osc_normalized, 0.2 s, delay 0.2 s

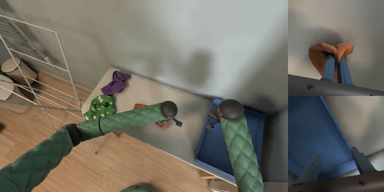R 739 -212 185, 16 -5 -99, 28 96 0, 66. L 676 53 69, 7 13 -99, -89 45 0, 8. Base. Camera 368 -44 953, 41 27 -87, 43 -90 -8

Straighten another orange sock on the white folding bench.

[0.000, 0.000, 0.000, 0.000, 0.000, 0.000, -0.19, 0.025, 0.073, 0.030, -0.125, 0.048, 0.081, 0.92, 0.000, 0.000, 0.000]
